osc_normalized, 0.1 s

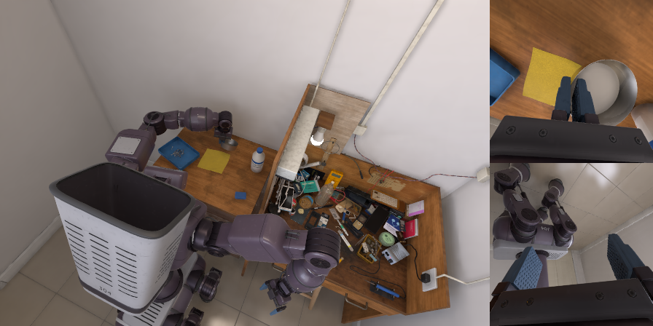R 131 -509 791, -40 29 -87, -71 -70 9, 94. L 753 22 944, 2 12 -99, 32 -94 -11, 7. Camera -107 -393 2006, 58 18 -80, 39 -92 8

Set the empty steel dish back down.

[0.000, 0.000, 0.000, 0.000, 0.000, 0.000, -1.00, 0.079, -0.102, -0.015, -0.019, -0.079, -0.085, 1.00]
